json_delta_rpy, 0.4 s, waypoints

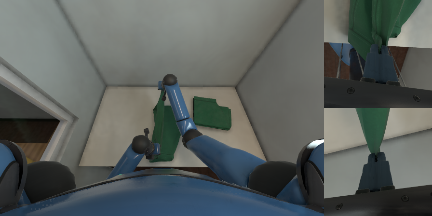R 679 -8 239, 52 16 -84, -7 99 14, 3. L 253 36 173, 7 -23 -97, -3 -97 22, 3. Base. Head 0 57. Camera 100 0 879, 54 0 -84, 0 -100 0

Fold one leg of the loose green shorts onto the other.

{"right": {"position": {"x": 0.6, "y": -57.8, "z": -33.9}, "rotation": {"roll": 1.0, "pitch": 2.1, "yaw": -1.8}, "grip": 0.06}, "left": {"position": {"x": -1.1, "y": -37.2, "z": -21.0}, "rotation": {"roll": 0.5, "pitch": -2.9, "yaw": -12.3}, "grip": 0.02}, "base": {"forward": -0.1, "left": -0.2, "turn_left": 0.0}, "head": {"pan": -0.1, "tilt": 0.0}}
